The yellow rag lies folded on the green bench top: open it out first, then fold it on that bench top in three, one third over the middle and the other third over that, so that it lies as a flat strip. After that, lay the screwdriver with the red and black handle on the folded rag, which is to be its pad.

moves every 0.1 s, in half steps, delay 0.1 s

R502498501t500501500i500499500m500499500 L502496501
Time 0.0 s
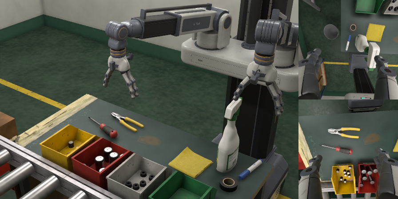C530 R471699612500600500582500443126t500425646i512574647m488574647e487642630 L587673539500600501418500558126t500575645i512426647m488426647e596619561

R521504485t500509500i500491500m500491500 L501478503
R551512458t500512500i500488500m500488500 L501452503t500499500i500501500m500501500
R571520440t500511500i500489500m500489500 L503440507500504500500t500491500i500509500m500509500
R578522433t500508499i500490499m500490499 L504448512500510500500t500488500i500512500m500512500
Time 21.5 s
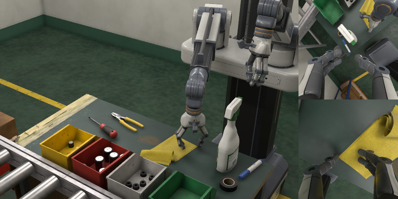C530 R541744581498600500400498493046t500468646i512531647m488531647e547679605 L588665565484596477481520596032t500525646i512476646m488476646e607618599

R486496501
R483498501
R487500502
hold
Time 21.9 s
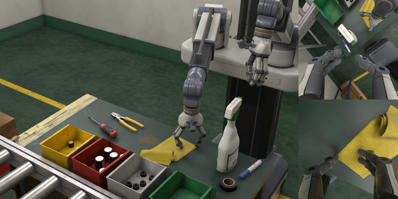C530 R539743581498600500400498493046t500468646i512531647m488531647e545679605 L588665565484596477481520596032t500525646i512476646m488476646e607618599

hold
R502498501
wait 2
Rt500503500i500497500m500496500
Rt500503499i500497499m500498499
R499500502t500503500i500497500m500497500
Rt500503500i500497500m500498500
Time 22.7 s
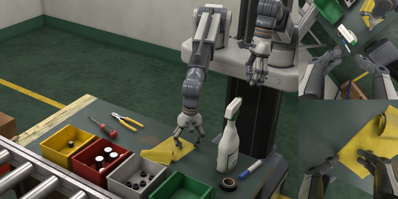C530 R538743581498600500400498493042t500470645i512529646m488529646e544679605 L588665565484596477481520596032t500525646i512476646m488476646e607618599

Rt500501500i500499500
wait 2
Rt500501500i500499500
R502498501t500505499i500496499m500497499
Rt500503500i500497500m500497500
Ri500498500m500498500
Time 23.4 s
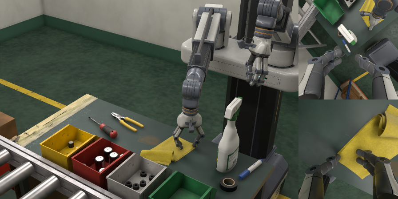C530 R538744581498600500400498493035t500474645i512526646m488526646e544679605 L588665565484596477481520596032t500525646i512476646m488476646e607618599

Rm500499501
Rt500502500i500499500m500499500
Rt500499500i500501500m500501500
Rt500503500i500498500m500498500
Rt500506498i500495499m500495499
hold
Rt500504499
Rt500495502i500503501m500503501
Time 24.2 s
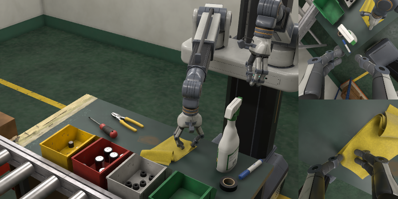C530 R538744581498600500400498493025t500479644i512521646m488522646e544679605 L588665565484596477481520596032t500525646i512476646m488476646e607618599

Rt500494502
Rt500502501i500497501m500497501
Rt500504500i500496500
Ri500495500
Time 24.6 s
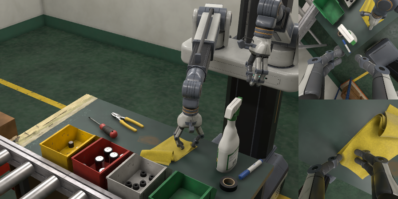C530 R538744581498600500400498493027t500478645i512521647m488522647e544679605 L588665565484596477481520596032t500525646i512476646m488476646e607618599

Rt500504500i500495500m500494500
Rt500504500i500495500m500494500
Rt500504500i500495500m500494500
Rt500504500i500495500m500494500
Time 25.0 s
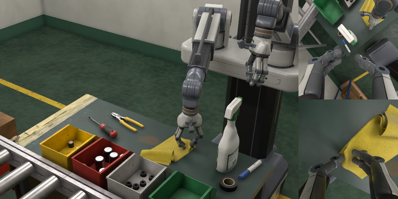C530 R538744581498600500400498493016t500483645i512516647m488515647e544679605 L588665565484596477481520596032t500525646i512476646m488476646e607618599

Rt500504500i500495500m500494499
Rt500504500i500495500m500494499
Rt500504500i500495500m500494500
Rt500504500i500495500m500495500
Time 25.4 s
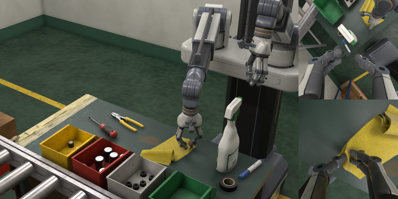C530 R538744581498600500400498493005t500487645i512510647m488509646e544679605 L588665565484596477481520596032t500525646i512476646m488476646e607618599

Rt500504500i500495500m500495500
Rt500504500i500495500m500494500
Rt500505500i500494500m500494500
Ri500494500
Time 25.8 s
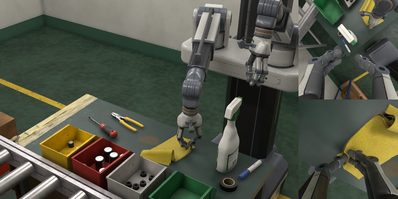C530 R538744581498600500400498493000t500490646i512506647m488505648e544679605 L588665565484596477481520596032t500525646i512476646m488476646e607618599

Rt500503499i500497499m500496499
Rt500507497i500493497m500493497
Rt500511495i500491495m500490495
Rt500513494i500490495m500489495
hold
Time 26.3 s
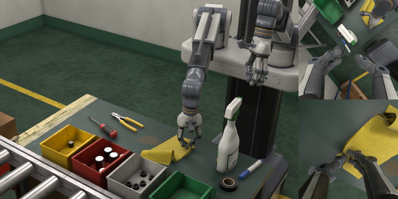C530 R538744581498600500400498493000t500490646i512504647m488504648e544679605 L588665565484596477481520596032t500525646i512476646m488476646e607618599

Rt500512495i500491496
hold
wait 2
R497486505
R492474509
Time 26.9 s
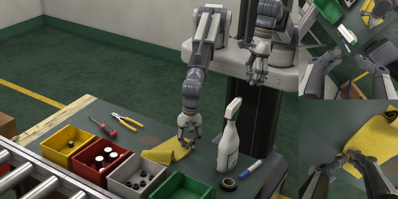C530 R538744581498600500400498493000t500490646i512504647m488504648e544679605 L588665565484596477481520596032t500525646i512476646m488476646e607618599

R488466512
R490468513
R493478508
R498490503
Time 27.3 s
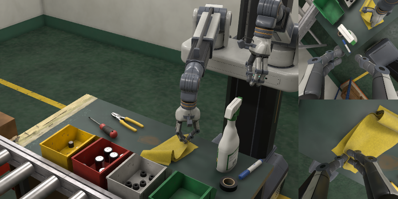C530 R536738583498600499400498493000t500490646i512504647m488504648e543674607 L588665565484596477481519596032t500525646i512476646m488476646e607618599

hold
hold
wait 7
R490490508499516497500 L473500510500514496500
R481480516498530496500 L445502518501530491500
